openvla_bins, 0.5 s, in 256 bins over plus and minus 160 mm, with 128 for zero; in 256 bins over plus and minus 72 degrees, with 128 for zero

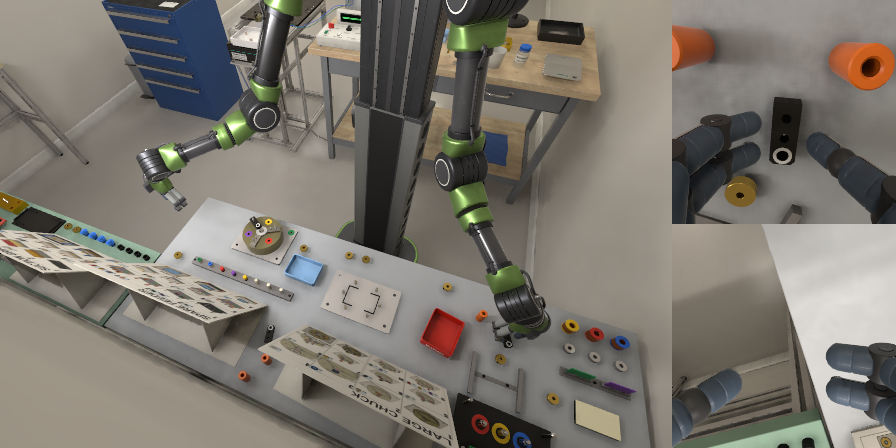R -574 -74 1135, 4 58 81, 82 45 -36, 50, tips 0 -34 131, 12 33 132, -12 33 132. L 485 310 892, 4 58 81, 100 2 -7, 30, tips 0 24 145, 12 -23 146, -12 -23 147. Base. Camera 1808, -4 -58 -81

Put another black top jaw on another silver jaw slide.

128 128 128 128 128 128 102 128 128 128 128 128 128 128 128 128 128 132 135 128 128 128 61 128 128 128 128 128 128 128 128 128 128 128 128
